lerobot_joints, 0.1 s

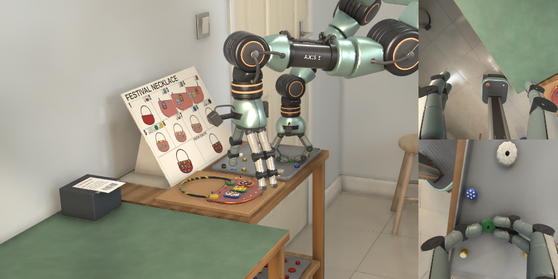R joints -39 40 87 41 -49 31, 164 -473 4, 0 0 -100, 84 -55 0, 17, tips 0 -18 129, 12 16 130, -12 15 131. L joints 41 -11 58 -9 -99 96, 614 134 243, 0 0 -100, 0 -100 0, 126, tips 0 75 145, 12 -74 147, -12 -74 147. Torso joints 945. Base. Camera 1195 1283 699, -38 -88 -29, -91 41 -4
{"right_j1.pos": -38.6, "right_j2.pos": 39.6, "right_j3.pos": 86.9, "right_j4.pos": 41.5, "right_j5.pos": -48.8, "right_j6.pos": 30.5, "right_grip.pos": 13, "right_thumb_x.pos": 0.0, "right_thumb_y.pos": -18.4, "right_thumb_z.pos": 129.1, "right_index_x.pos": 11.5, "right_index_y.pos": 15.7, "right_index_z.pos": 130.5, "right_middle_x.pos": -11.5, "right_middle_y.pos": 15.5, "right_middle_z.pos": 130.9, "left_j1.pos": 41.0, "left_j2.pos": -11.5, "left_j3.pos": 57.8, "left_j4.pos": -8.8, "left_j5.pos": -99.3, "left_j6.pos": 96.2, "left_grip.pos": 100, "left_thumb_x.pos": 0.0, "left_thumb_y.pos": 75.2, "left_thumb_z.pos": 145.4, "left_index_x.pos": 11.5, "left_index_y.pos": -74.1, "left_index_z.pos": 146.5, "left_middle_x.pos": -11.5, "left_middle_y.pos": -74.1, "left_middle_z.pos": 146.5, "t1.pos": 945.0, "forward.pos": 0.0, "left.pos": 0.0, "turn_left.pos": 0.0}

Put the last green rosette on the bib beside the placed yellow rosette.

{"right_j1.pos": -39.5, "right_j2.pos": 40.6, "right_j3.pos": 88.2, "right_j4.pos": 41.8, "right_j5.pos": -48.9, "right_j6.pos": 31.6, "right_grip.pos": 1, "right_thumb_x.pos": 0.0, "right_thumb_y.pos": -15.4, "right_thumb_z.pos": 128.3, "right_index_x.pos": 11.5, "right_index_y.pos": 13.6, "right_index_z.pos": 129.7, "right_middle_x.pos": -11.5, "right_middle_y.pos": 13.4, "right_middle_z.pos": 130.0, "left_j1.pos": 41.0, "left_j2.pos": -11.5, "left_j3.pos": 57.8, "left_j4.pos": -8.8, "left_j5.pos": -99.3, "left_j6.pos": 96.2, "left_grip.pos": 100, "left_thumb_x.pos": 0.0, "left_thumb_y.pos": 75.2, "left_thumb_z.pos": 145.4, "left_index_x.pos": 11.5, "left_index_y.pos": -74.1, "left_index_z.pos": 146.5, "left_middle_x.pos": -11.5, "left_middle_y.pos": -74.1, "left_middle_z.pos": 146.5, "t1.pos": 945.0, "forward.pos": -0.2, "left.pos": -0.1, "turn_left.pos": 0.0}
